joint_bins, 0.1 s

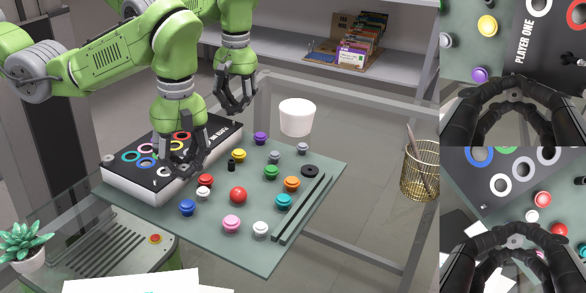R joints -9 -3 58 63 72 -162 25, 511 -128 104, 0 0 -100, 55 83 0, 0, tips 19 -1 143, 18 7 148, -18 3 144, -18 -6 146. L joints -9 -23 76 61 118 151 136, 461 137 92, 0 0 -100, -99 -16 0, 0, tips 19 7 147, 18 -1 144, -18 -4 146, -18 5 146. Torso joints 645. Base. Camera 912 -600 551, -47 69 -55, 84 55 -2

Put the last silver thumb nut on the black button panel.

128 123 129 133 132 124 95 0 128 128 128 128 128 128 128 128 128 128 128 128 128 127 128 129 128 128 128 0 128 128 128 128 128 128 128 128 128 128 128 128 128 128 128 128
